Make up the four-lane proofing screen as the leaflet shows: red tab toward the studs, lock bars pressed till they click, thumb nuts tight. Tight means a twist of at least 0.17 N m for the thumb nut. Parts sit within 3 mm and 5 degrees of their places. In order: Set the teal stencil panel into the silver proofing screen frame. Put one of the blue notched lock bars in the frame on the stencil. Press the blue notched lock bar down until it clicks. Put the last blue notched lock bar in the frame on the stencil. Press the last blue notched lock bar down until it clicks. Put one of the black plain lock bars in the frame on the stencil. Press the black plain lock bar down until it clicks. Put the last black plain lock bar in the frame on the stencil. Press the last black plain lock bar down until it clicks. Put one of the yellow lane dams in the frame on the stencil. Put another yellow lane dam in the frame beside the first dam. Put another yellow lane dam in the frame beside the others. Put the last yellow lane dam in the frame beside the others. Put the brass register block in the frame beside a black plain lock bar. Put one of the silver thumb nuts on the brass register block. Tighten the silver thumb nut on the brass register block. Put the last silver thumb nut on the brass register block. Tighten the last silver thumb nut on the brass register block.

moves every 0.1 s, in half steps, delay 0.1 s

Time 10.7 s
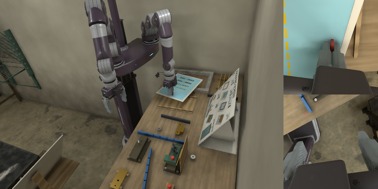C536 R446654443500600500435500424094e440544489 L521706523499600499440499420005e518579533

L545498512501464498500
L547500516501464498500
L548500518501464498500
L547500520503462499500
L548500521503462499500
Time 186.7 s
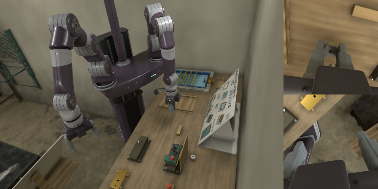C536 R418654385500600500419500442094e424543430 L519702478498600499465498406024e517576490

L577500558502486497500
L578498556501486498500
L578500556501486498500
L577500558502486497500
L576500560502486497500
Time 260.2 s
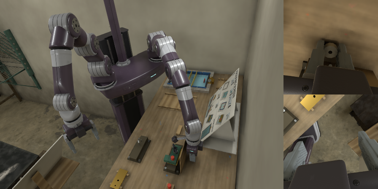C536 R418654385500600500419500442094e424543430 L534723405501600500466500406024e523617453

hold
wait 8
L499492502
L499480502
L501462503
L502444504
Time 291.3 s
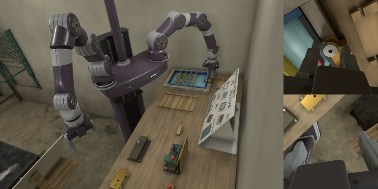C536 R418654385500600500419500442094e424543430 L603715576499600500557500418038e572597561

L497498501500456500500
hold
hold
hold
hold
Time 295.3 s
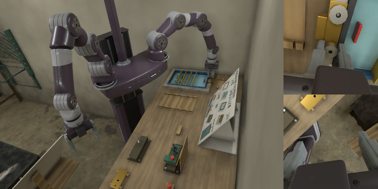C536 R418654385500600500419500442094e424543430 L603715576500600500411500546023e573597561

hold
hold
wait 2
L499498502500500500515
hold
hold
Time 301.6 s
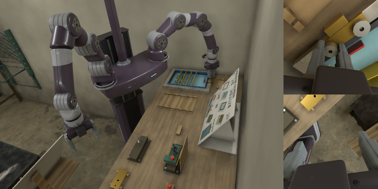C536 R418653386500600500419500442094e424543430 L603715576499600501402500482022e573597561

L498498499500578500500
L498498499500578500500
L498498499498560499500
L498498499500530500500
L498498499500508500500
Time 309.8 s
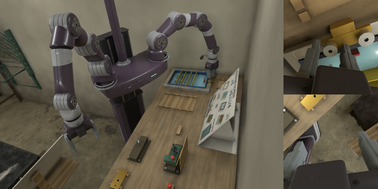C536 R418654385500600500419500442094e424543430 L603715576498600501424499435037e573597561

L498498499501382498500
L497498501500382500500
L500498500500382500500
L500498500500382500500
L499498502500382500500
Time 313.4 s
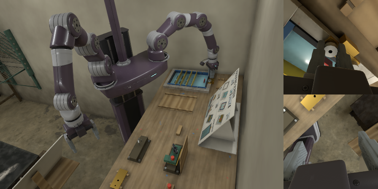C536 R418654385500600500419500442094e424543430 L603715576498600499510500401023e573598561

L499498502500470500500
hold
hold
L500498500
L500498500500498500493
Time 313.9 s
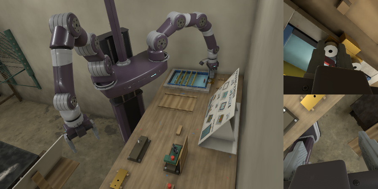C536 R418654385500600500419500442094e424543430 L603715576498600500508500400022e573598561

L499498502500500500515
hold
hold
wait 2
L497498498500474500500
L497498498500430500500
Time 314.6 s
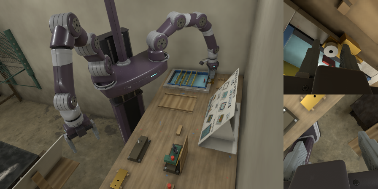C536 R418654385500600500419500442094e424543430 L603715576498600500508500400037e573598561

L498498499500400500500
L500498500500392500500
L500500500500390500500
L500500500500414500500
L500498500501460498500
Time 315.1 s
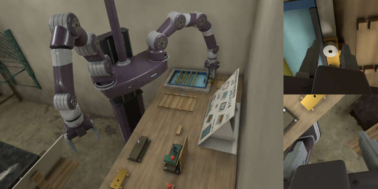C536 R418654385500600500419500442094e424543430 L603715576499600498581500442037e572598562

L498496499501490498500
L498498499500500500500
hold
hold
hold
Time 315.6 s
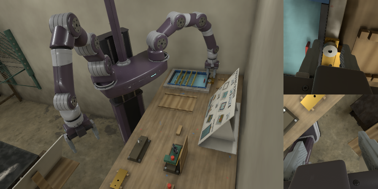C536 R418654385500600500419500442094e424543430 L603715576499600498590500457037e572598562

L497498501500500500493
hold
L497498501500500500493
hold
L500498500500500500493
hold
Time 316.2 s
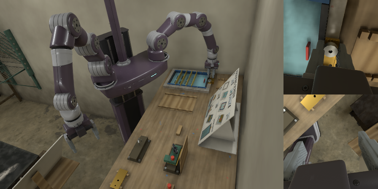C536 R418654385500600500419500442094e424543430 L603715576499600498590500457025e572598562

hold
hold
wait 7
L498498499500506500500
L498498499500514500500
L497498501500520500500
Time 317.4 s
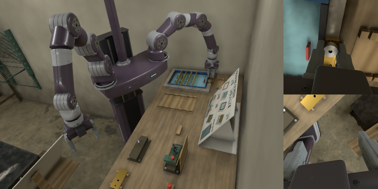C536 R418653385500600500419500442094e424543430 L603715576499600498589500454024e572598562

L499498502500522500500
L499498502500522500500
L498498499500520500500
L498498499500520500500
L498498499500522500500
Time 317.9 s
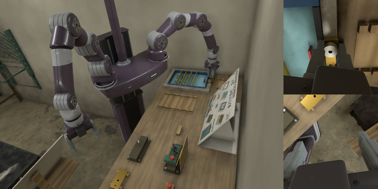C536 R418653385500600500419500442094e424543430 L603715576498600499578500438023e573598562

L498498499500522500500
L498498499500522500500
L499498502500522500500
L499498502500516500500
L498498499501510498500
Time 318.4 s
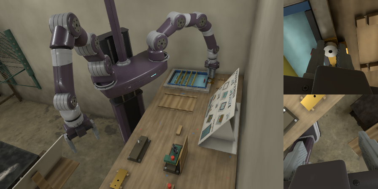C536 R418654385500600500419500442094e424543430 L603715576498600499565500424024e573598561

L498498499501508498500
L498498499498508499500
L497498501500496500500
hold
L500498500500498500500
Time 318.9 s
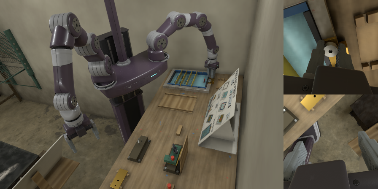C536 R418654385500600500419500442094e424543430 L603715576499600499563500422024e573597561

hold
hold
L497498501500500500515
hold
hold
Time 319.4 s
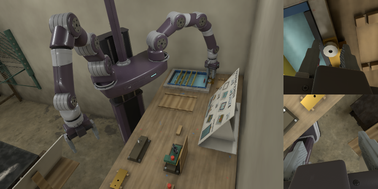C536 R418654385500600500419500442094e424543430 L603715576498600499563501423038e573598561

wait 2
L500498500500474500500
L500498500500424500500
L498498499500418500500
L498498499500456500500
hold
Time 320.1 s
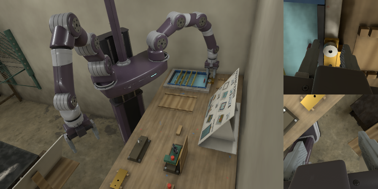C536 R418654385500600500419500442094e424543430 L603715576499600499589501454038e573598561

hold
hold
hold
L497498501501500498461
hold
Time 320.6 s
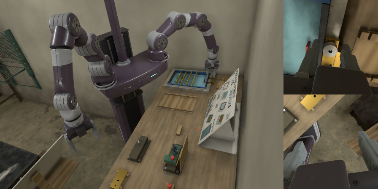C536 R418654385500600500419500442094e424543430 L603715576499600499591501458036e573598561

hold
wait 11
L497498501500506500500
L497498501500514500500
L497498501500520500500
L498498499500522500500
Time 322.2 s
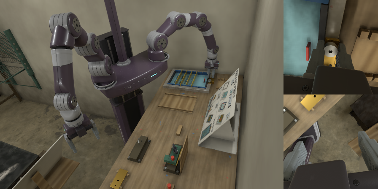C536 R418654385500600500419500442094e424543430 L603715576499600499589500454024e572597561

L498498499499522502500
L497498501500522500500
L499498502500520500500
L499498502500520500500
L497498501500522500500
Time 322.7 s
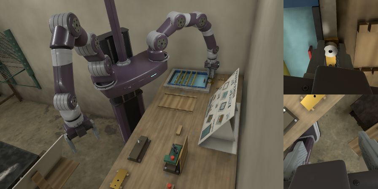C536 R418654385500600500419500442094e424543430 L603715576499600499578500437023e572597561

L498498499500522500500
L497498501500496500500
hold
hold
hold
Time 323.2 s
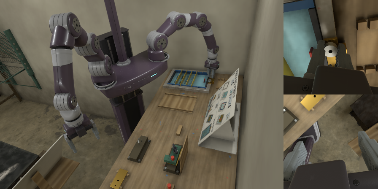C536 R418654385500600500419500442094e424543430 L603715576499600499573500432022e572598561

hold
L497498501500498500516
hold
hold
L500498500
hold
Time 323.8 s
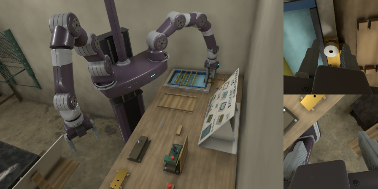C536 R418654385500600500419500442094e424543430 L603715576499600499574500433038e572597561

hold
hold
L498490499
L498480499500500500503
L498466499501500498500
L498454499501500498506
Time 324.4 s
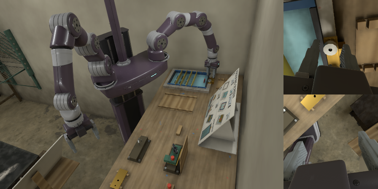C536 R418653385500600500419500442094e424543430 L603713576499600499574500433041e572596561

L493438493
L484426485500500500508
L469428474
L455434462500498500508
L450440456
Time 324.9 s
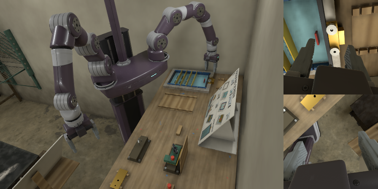C536 R418653385500600500419500442094e424543430 L600697573500600500574500433055e568580558

L448444455499496502508
L449448453
L449450453499498502508
L447450452499498502500
L448448451499498502508
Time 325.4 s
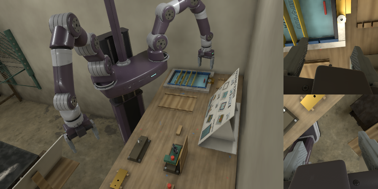C536 R418654385500600500419500442094e424543430 L587682561501600501576500435079e558562549

L447448452499498502500
L448448455499498502505
L455456462
L465466469498498503500
L478476479
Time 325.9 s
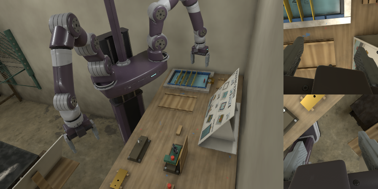C536 R418654385500600500419500442094e424543430 L574669548501600501577500436092e544548540

L486486489
L493494496
hold
hold
hold
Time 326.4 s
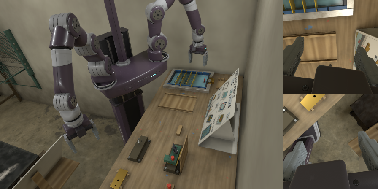C536 R418654385500600500419500442094e424543430 L570665545500600500577500437092e540546538

hold
hold
hold
hold
hold
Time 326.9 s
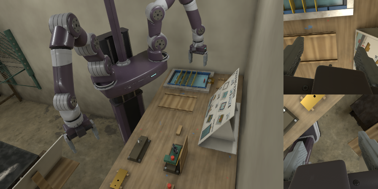C536 R418654385500600500419500442094e424543430 L570665545500600500577500437092e540546538

hold
hold
hold
hold
hold
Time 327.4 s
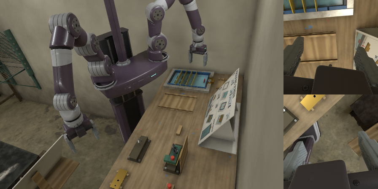C536 R418654385500600500419500442094e424543430 L570665545500600500577500437092e540546538

done
